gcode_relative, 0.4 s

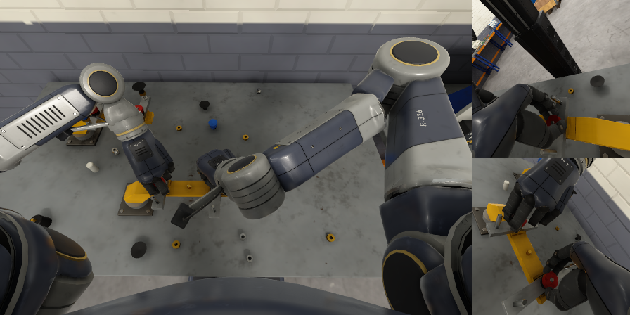R 288 56 134, 0 1 -100, 84 54 1, 18, tips 7 30 123, 25 60 124, 6 66 125, -10 42 56, -22 41 51. L 291 194 134, 0 0 -100, 85 53 0, 11, tips 29 -36 122, 24 -61 124, 5 -62 124, -10 -43 56, -22 -41 51. Base. Head 0 60. Camera 98 3 595, 50 0 -87, 0 -100 0

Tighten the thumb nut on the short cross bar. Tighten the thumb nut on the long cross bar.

T1 G91 G1 X0.3 Y-0.3 Z-0.1 A0.0 B0.0 C0.0 S24.2
T1 M100 (thumb) -16.7 -29.2 9.3
T1 M100 (index) 3.6 12.2 3.1
T1 M100 (middle) 0.3 18.6 7.3
T1 M100 (ring) 0.1 0.0 1.2
T2 G91 G1 X0.3 Y-0.3 Z0.0 A0.0 B0.0 C0.0 S31.8
T2 M100 (thumb) -4.6 34.7 10.8
T2 M100 (index) 1.4 -21.1 4.6
T2 M100 (middle) 1.2 -19.5 6.1
T2 M100 (ring) 0.0 3.0 9.4
T2 M100 (little) -0.4 2.3 6.3
